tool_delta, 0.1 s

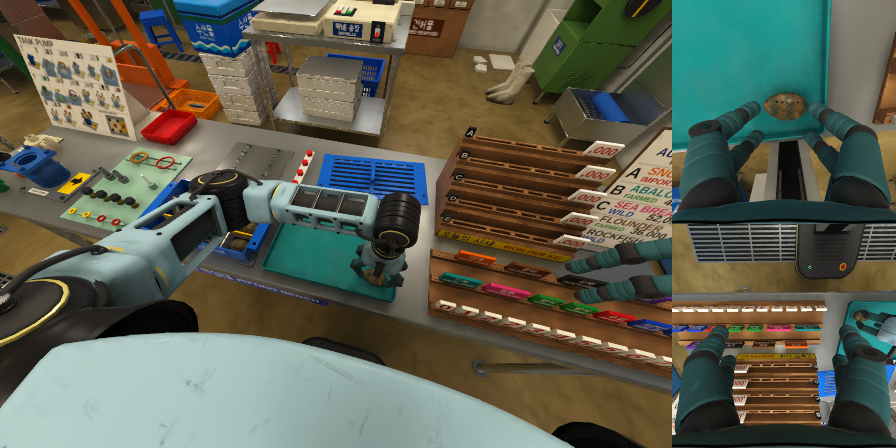R 359 261 70, 0 100 0, -97 0 25, 112, tips 19 -66 131, 19 66 131, -19 66 131, -19 -66 131. L 95 512 192, 0 100 0, 92 0 -39, 48, tips 19 32 131, 19 -32 131, -19 -32 131, -19 32 131. Base. Camera 573, 0 84 54, 100 0 0

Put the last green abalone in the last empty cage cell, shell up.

R500500500500500500500t500500500i500500500m500500500r500500500 L502499513500500503501i500500500m500500500r500500500 B500500500
